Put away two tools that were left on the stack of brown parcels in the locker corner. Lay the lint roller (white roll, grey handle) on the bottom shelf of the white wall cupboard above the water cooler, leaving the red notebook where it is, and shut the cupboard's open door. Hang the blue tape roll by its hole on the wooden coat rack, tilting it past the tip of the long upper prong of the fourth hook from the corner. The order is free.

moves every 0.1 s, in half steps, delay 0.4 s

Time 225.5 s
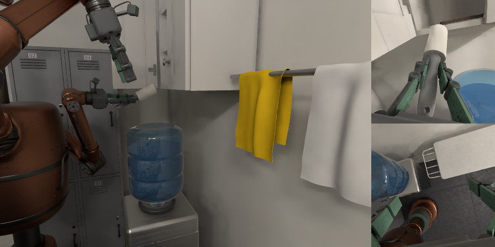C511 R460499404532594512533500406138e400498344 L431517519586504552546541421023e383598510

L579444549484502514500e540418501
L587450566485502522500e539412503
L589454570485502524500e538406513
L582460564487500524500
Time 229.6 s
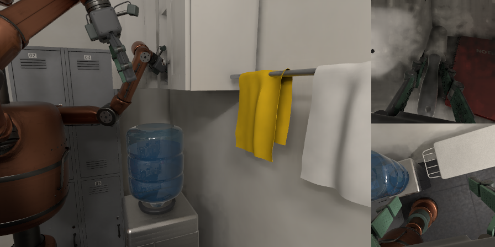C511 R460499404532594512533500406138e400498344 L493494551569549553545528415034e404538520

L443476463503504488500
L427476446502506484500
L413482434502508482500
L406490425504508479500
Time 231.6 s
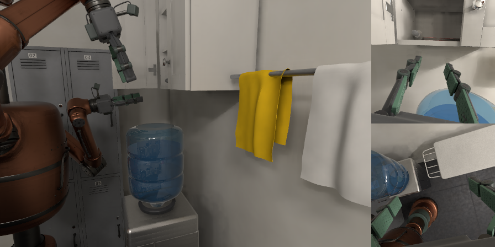C511 R460499404532594512534500406138e400498344 L440520513591486539542523412062e374610523

L492568612481480526540
L492570612481480526536
L492568614481480526500
L492566616481480526500
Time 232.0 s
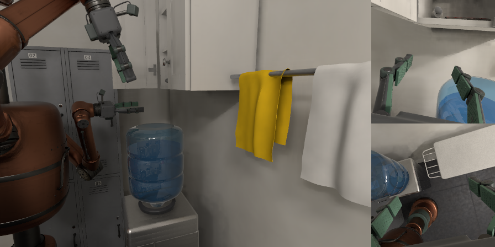C511 R459499404532594512533500406138e400498344 L438531529588500548547520414093e371613525

L490566618479480527500e505496491
L488568616481480526500e505496493
L493572610481482526500
L501576605481482525500
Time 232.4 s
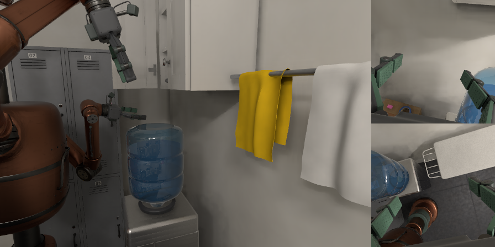C511 R459499404532594512533500406138e400498344 L437543549580520556553518417128e369615527

L512582597480486521500
L521588590482490518500
L530596579482494516500
L537600570482496514500
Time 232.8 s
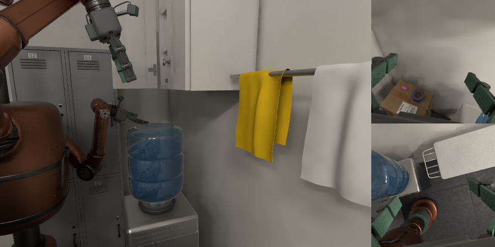C511 R459499404532594512533500406138e400498344 L436556570569539561559518422138e369615527

L539600568481498512500
R500500500 L541602568481498510500
L541604568481498510500
L542608565481498510500
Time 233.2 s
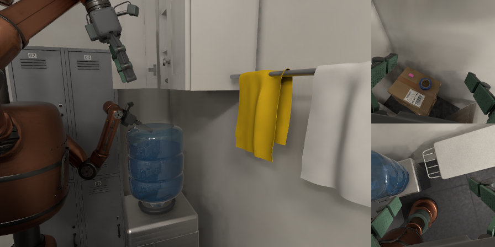C511 R460499404532594512534500406138e400498344 L439571586559555560563516424138e368615531

L542608563481498512500
L544610565481498512500
L546608567481500510500
L547606569481500510500
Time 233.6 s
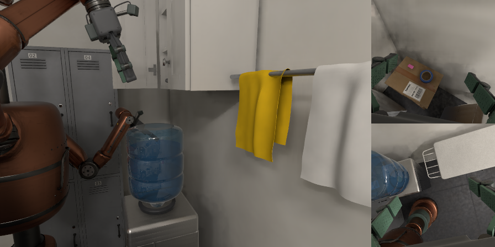C511 R460499404532594512533500406138e400498344 L446590599553566553563512423138e367616535

L545602569481498510500
L542598565481498510500
L539590558483498508500
L532578546487500508500
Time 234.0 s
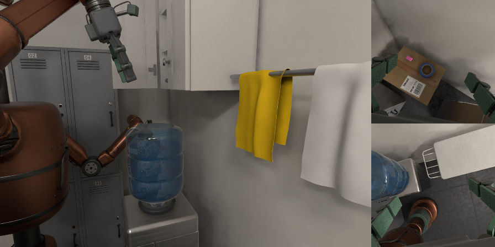C511 R460499404532594512533500406138e400498344 L454610610547576545563507423138e367615541

L524556533491500505500
L517536522494500503500
hold
L504506503
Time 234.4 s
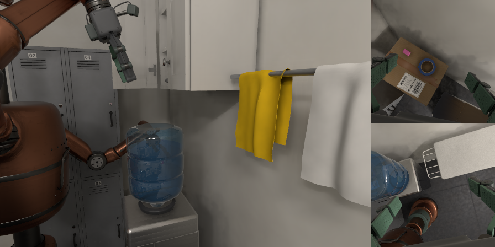C511 R460499404532594512533500406138e400498344 L462630623540585535564502423138e372608552

hold
hold
hold
hold
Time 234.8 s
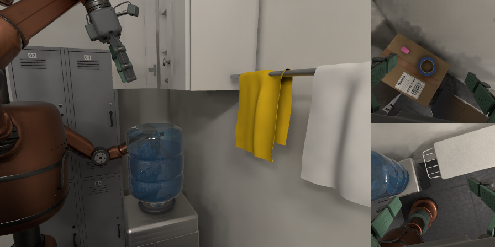C511 R460499404532594512533500406138e400498344 L465636627538587532564500423138e373606554

hold
hold
L500498500
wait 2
L500500500
R500506500 L502506498
R500514500e500516500 L501516496e499516504
R500526500e502528500 L500526496e497530504
R500538500e502540502 L498538500e499542506
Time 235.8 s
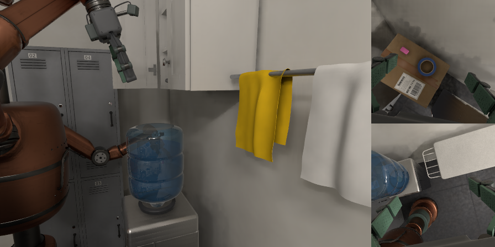C511 R460499404532594512533500406138e400498344 L465636627538587532564500423138e373606554

R500546502e500546500 L500546502e500548504
R498554500e498552496 L500556500e500554502
R498560500e497554494 L500562500e498556502
R500556500e498552496 L500556500e498554502
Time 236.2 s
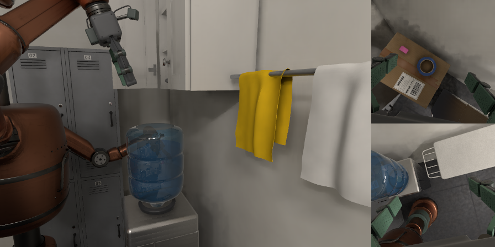C511 R460503404532594512533500406138e400501344 L465639626538587532564500423138e373608555

R500552500e500550498 L498552500e500552502
R500548500e502548500 L498548500e500552502
R500546500e502548500 L498548500e502552502
R500548500e502548500 L500550500e502552502
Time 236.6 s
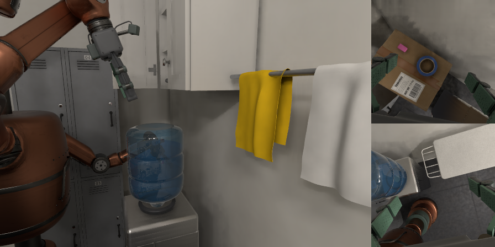C511 R460513404532594512533500406138e400510343 L465649627538587532564500423138e373617555

R500548500e502548500 L500548500e502552502
R500546500e502548500 L500546500e502552502
R500548500e502548500 L500548500e502552502
R500548500e502548500 L498550500e502552502
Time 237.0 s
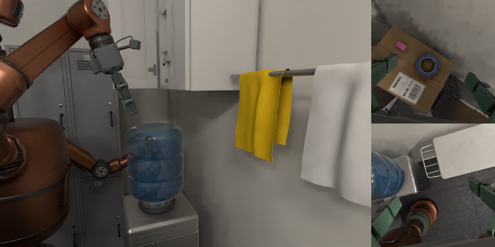C511 R460522404532594512534500406138e400518343 L465658627538587532564500423138e373627555

R500548502e502546500 L498550500e502552502
R500546502e502546500 L500548500e502552502
R498546502e502546502 L500546500e504552501
R498544500e502548502 L500544500e504552501
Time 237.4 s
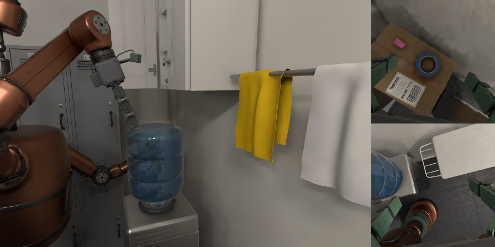C511 R460530404532594512533500406138e400527343 L465667627538587532564500423138e373636555

R498548500e502548500 L498546500e504554501
R500546500e502548500 L500546498e504554501
R500548500e502548500 L500548500e504554503
R500546500e504548500 L500548500e504554503
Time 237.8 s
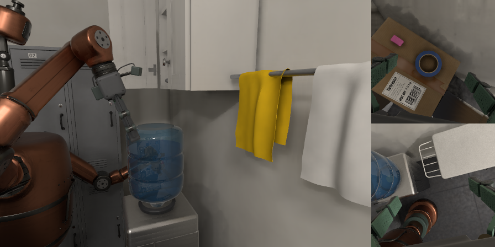C511 R460539405532594512533500406138e401536343 L465676627538587532564500423138e373646555

R500546500e502548500 L500546500e504554503
R500548500e502548500 L498548500e504554501
R498546500e502546500 L498548500e504554503
R498546500e502546500 L498548500e504554503
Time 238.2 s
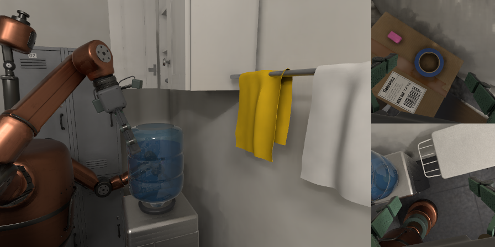C511 R460548405532594512533500406138e401544343 L465684627538587532564500423138e374655556

R498546500e502546500 L500546500e504554503
R498544498e502546500 L500544500e506554503
R498538500e504544503 L500536500e509554505
R498528500e507538505 L500526500e509548505
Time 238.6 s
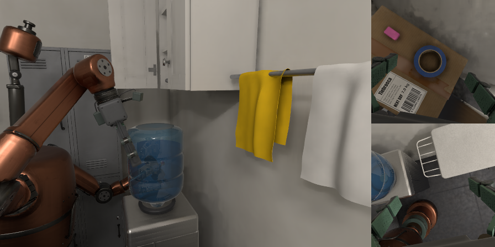C511 R460556405532594512533500406138e401553343 L465693627538587532564500423138e374665556

R496518500e504526503 L500516500e507532505
R496506499 L500504500
hold
hold
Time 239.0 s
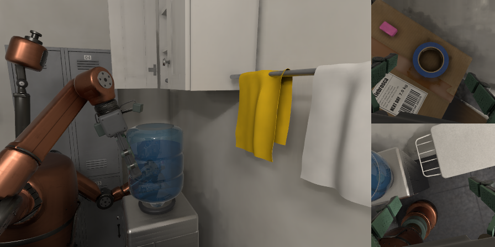C511 R460564405532594512534500406138e402561342 L465701627538587532564500423138e375675556

hold
hold
hold
L502510502
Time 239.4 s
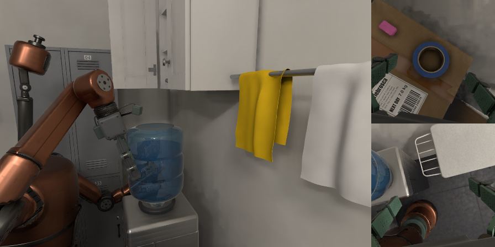C511 R459565404532594512533500406138e402564343 L465701627538587532564500423138e375679557

L507522505
L512542513
L517556520
L521568522
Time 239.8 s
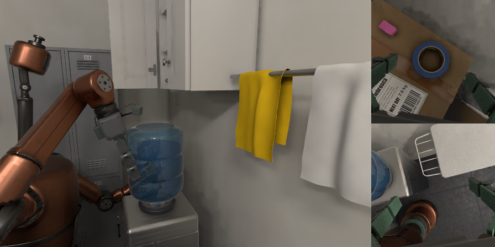C511 R459565404532594512533500406138e402564343 L465702627538587532564500423138e375679557

L523572521
L520566516
L516558512
L513546508
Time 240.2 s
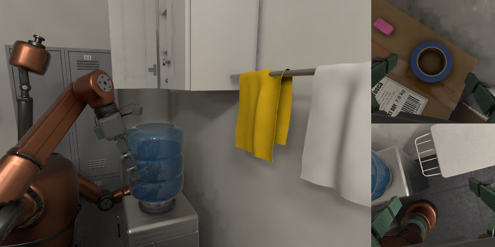C511 R460565404532594512533500406138e402564343 L468709629538587532564500423138e375679558

L509536507
L507524505
L502516504
hold
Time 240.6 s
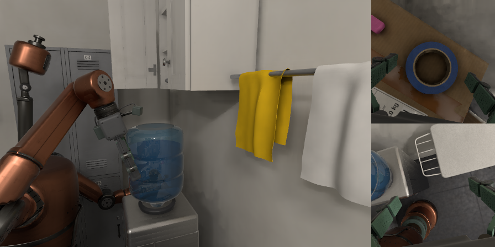C511 R460565404532594512533500406138e402564343 L471721632538587532564501423138e376678560

hold
hold
L500500500498500500460
L500500500498500500460
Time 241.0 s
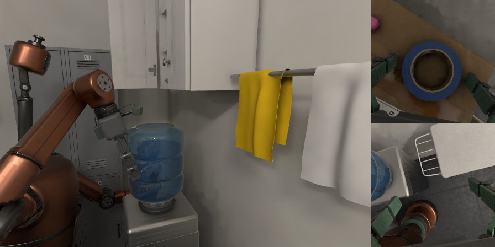C511 R460565404532594512533500406138e402564343 L472725633538587532564500423138e376677560

L500500500500500500460
L498500500500500500460
L500500500500500500460
L500500500500500500460
L500500500500500500460
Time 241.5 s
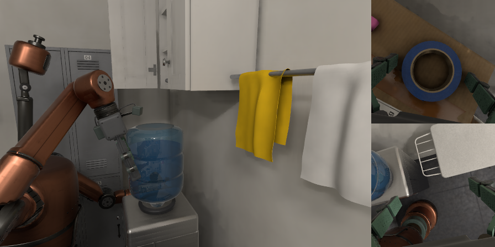C511 R460565404532594512533500406138e402564343 L472726633538587531564500423134e376677560

L500500500500500500490
L500500500500500500490
L500500500500500500490
hold
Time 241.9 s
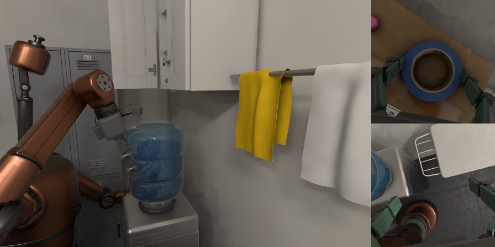C511 R460565404532594512533500406138e402564343 L472726633538587531564500423111e376677560

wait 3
L498494500
L498486498
L498464496
L498442496502502500500
L497416494504506501500
L495398495508512503500
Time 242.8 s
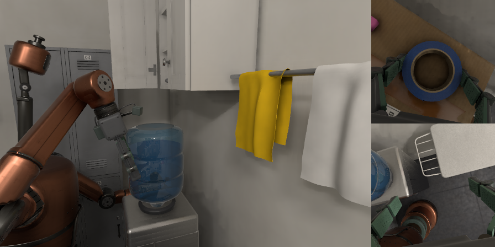C511 R460565404532594512533500406138e402564343 L472725633538587531564500423111e376677560

L496384497513518506500
L494376501517524508500
L494372503519530510500
L494370503522532511500
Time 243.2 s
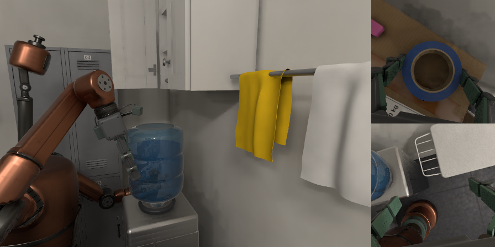C511 R460565404532594512533500406138e402564343 L472717632539587532563501422111e376677560

L498370500524534511500
L500366498526536511500
L500364498526536511500
L498362500526536511500
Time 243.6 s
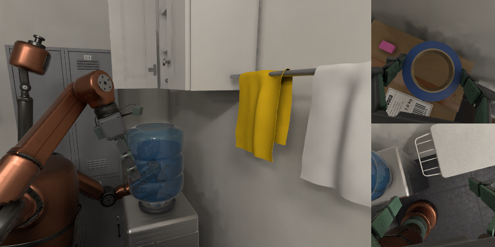C511 R460565404532594512533500406138e402564343 L471696632540585535551511415111e378675563

L498364500523534509500
L498368498523532507500
L498370498518528502500
L498370500515522494500
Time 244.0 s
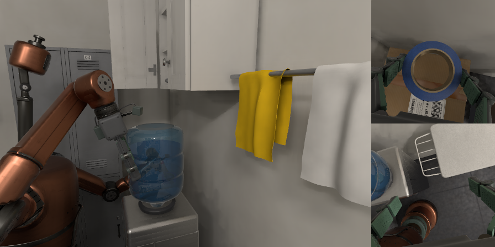C511 R460565404532594512533500406138e402564343 L471672632542582539530528409111e380669569

L500368498508512481500
L503370496503504471500
L504368498498498464500
L506368499495496458500
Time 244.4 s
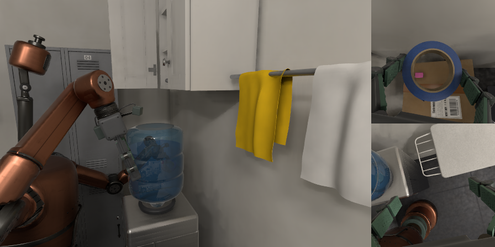C511 R460565404532594512533500406138e402564343 L470649631546578542510542410111e384659576

L504368501495496456500e525468491
L504368501495494456500
L504368500495494456500
L506368497493494457500
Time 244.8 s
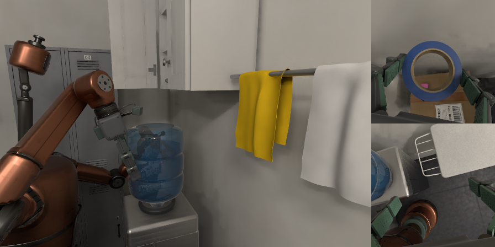C511 R460565404532594512533500406138e402564343 L471622631561567541514542411111e388650579

L506368497494494454500
L506368497494494454500
L504370500494494454500
L504368501493494457500
